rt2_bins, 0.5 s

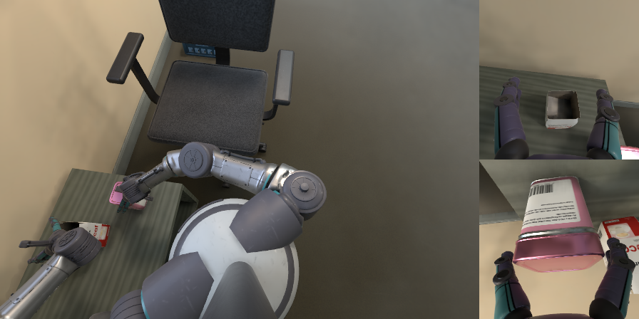R 373 184 102, 40 39 -82, -69 72 0, 83, tips 0 -58 91, 8 57 92, -8 57 92. L 324 360 244, 59 65 -47, 74 -67 0, 83, tips 0 50 96, 8 -49 97, -8 -49 97. Camera 25 -33 814, 29 -22 -93, -60 -80 0

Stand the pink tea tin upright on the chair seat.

0 129 129 125 127 129 128 0 128 128 128 128 126 130 128 126 130 128 128 128 128 128 128 0 128 128 128 128 128 128 128 128 128
